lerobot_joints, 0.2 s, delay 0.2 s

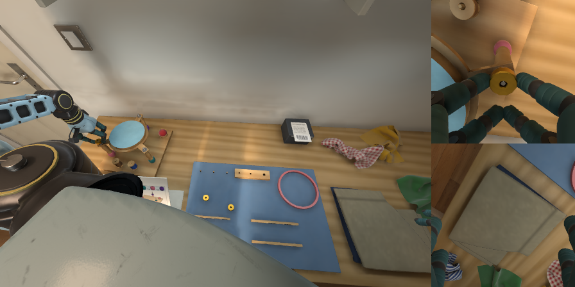R joints 86 94 -88 113 90 -88 -41, 377 -439 283, 0 0 -100, 50 87 0, 112, tips 19 -66 131, 19 66 131, -19 66 131, -19 -66 131. L joints 81 113 -112 88 94 -54 -82, 222 656 142, 7 6 -100, -57 82 1, 21, tips 19 18 131, 19 -19 131, -19 -6 131, -19 7 131. Torso joints 803. Base. Head 29 57. Camera 112 35 710, 47 26 -84, 48 -88 0
{"right_j1.pos": 86.3, "right_j2.pos": 94.1, "right_j3.pos": -87.9, "right_j4.pos": 112.9, "right_j5.pos": 89.7, "right_j6.pos": -88.1, "right_j7.pos": -41.4, "right_grip.pos": 100, "right_thumb_x.pos": 18.6, "right_thumb_y.pos": -65.9, "right_thumb_z.pos": 131.1, "right_index_x.pos": 18.6, "right_index_y.pos": 65.7, "right_index_z.pos": 131.2, "right_middle_x.pos": -18.6, "right_middle_y.pos": 65.7, "right_middle_z.pos": 131.2, "right_ring_x.pos": -18.6, "right_ring_y.pos": -65.7, "right_ring_z.pos": 131.2, "left_j1.pos": 80.5, "left_j2.pos": 113.2, "left_j3.pos": -112.1, "left_j4.pos": 88.3, "left_j5.pos": 93.9, "left_j6.pos": -54.5, "left_j7.pos": -81.7, "left_grip.pos": 19, "left_thumb_x.pos": 18.9, "left_thumb_y.pos": 18.4, "left_thumb_z.pos": 131.2, "left_index_x.pos": 18.6, "left_index_y.pos": -19.0, "left_index_z.pos": 130.5, "left_middle_x.pos": -18.6, "left_middle_y.pos": -5.9, "left_middle_z.pos": 130.7, "left_ring_x.pos": -18.6, "left_ring_y.pos": 6.7, "left_ring_z.pos": 130.6, "t1.pos": 803.1, "forward.pos": 0.0, "left.pos": 0.0, "turn_left.pos": 0.0, "pan.pos": 28.6, "tilt.pos": 57.3}

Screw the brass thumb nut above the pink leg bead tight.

{"right_j1.pos": 86.3, "right_j2.pos": 94.1, "right_j3.pos": -87.9, "right_j4.pos": 112.8, "right_j5.pos": 89.7, "right_j6.pos": -88.1, "right_j7.pos": -41.4, "right_grip.pos": 100, "right_thumb_x.pos": 18.6, "right_thumb_y.pos": -65.8, "right_thumb_z.pos": 131.2, "right_index_x.pos": 18.6, "right_index_y.pos": 65.7, "right_index_z.pos": 131.2, "right_middle_x.pos": -18.6, "right_middle_y.pos": 65.7, "right_middle_z.pos": 131.2, "right_ring_x.pos": -18.6, "right_ring_y.pos": -65.7, "right_ring_z.pos": 131.2, "left_j1.pos": 80.6, "left_j2.pos": 113.2, "left_j3.pos": -112.1, "left_j4.pos": 88.3, "left_j5.pos": 94.0, "left_j6.pos": -54.6, "left_j7.pos": -81.4, "left_grip.pos": 38, "left_thumb_x.pos": 18.9, "left_thumb_y.pos": 29.9, "left_thumb_z.pos": 130.4, "left_index_x.pos": 18.6, "left_index_y.pos": -28.6, "left_index_z.pos": 130.6, "left_middle_x.pos": -18.6, "left_middle_y.pos": -24.7, "left_middle_z.pos": 130.8, "left_ring_x.pos": -18.6, "left_ring_y.pos": 24.6, "left_ring_z.pos": 130.6, "t1.pos": 803.1, "forward.pos": 0.0, "left.pos": 0.0, "turn_left.pos": 0.0, "pan.pos": 28.6, "tilt.pos": 57.2}
